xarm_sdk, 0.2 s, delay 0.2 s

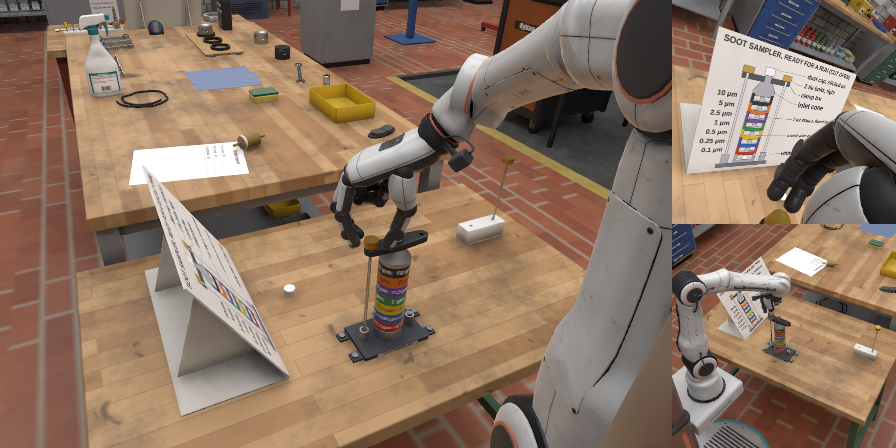R 513 -8 258, 1 0 -100, 59 81 0, 33, tips 21 39 177, 34 94 178, 9 94 178, -14 57 94, -30 56 84. Base. Camera -100 295 725, 78 -30 -55, -34 -94 3
arm.set_servo_cartesian([513.4, -7.6, 258.1, 179.8, 0.4, 143.7])
arm.set_gripper_position(206)
arm.move_thumb(21.3, 39.5, 176.9)
arm.move_index(33.8, 93.8, 177.9)
arm.move_middle(8.9, 93.8, 178.1)
arm.move_ring(-13.8, 57.5, 94.1)
arm.move_little(-30.4, 55.8, 84.4)
base.move(0.0, 0.0, 0.0)

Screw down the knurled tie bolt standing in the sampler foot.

arm.set_servo_cartesian([513.7, -8.3, 255.7, 180.1, -0.2, 149.9])
arm.set_gripper_position(205)
arm.move_thumb(21.4, 39.6, 176.9)
arm.move_index(33.8, 93.1, 178.0)
arm.move_middle(9.1, 94.3, 178.5)
arm.move_ring(-13.8, 57.5, 94.3)
arm.move_little(-29.7, 55.7, 83.9)
